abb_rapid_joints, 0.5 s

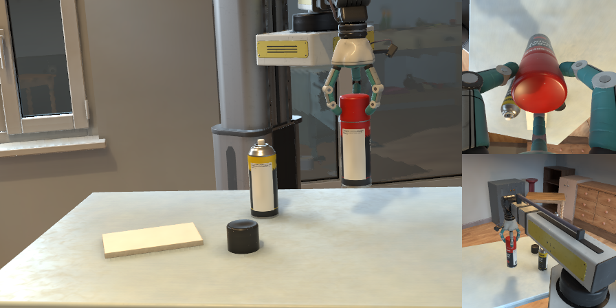R joints 53 70 70 0 -90 17, 401 -463 1053, 0 0 -100, 35 -94 0, 59, tips 0 -38 146, 33 19 145, -31 19 145. Torso joints 819. Camera 1058 -1769 1299, -59 77 -23, 80 60 -6
MoveAbsJ [52.9,70.3,70.3,0.0,-90.0,16.8], vmax, fine, tool0;
g_MoveTo 58.7;
Set_thumb [0.0,-37.8,145.5];
Set_index [32.8,18.8,145.4];
Set_middle [-31.3,18.7,145.4];
Set_torso [818.9];

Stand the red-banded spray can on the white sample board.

MoveAbsJ [64.6,109.3,109.4,-0.1,-89.9,5.1], vmax, fine, tool0;
g_MoveTo 44.0;
Set_thumb [0.0,-14.3,137.9];
Set_index [3.5,1.8,132.4];
Set_middle [-2.6,2.2,132.5];
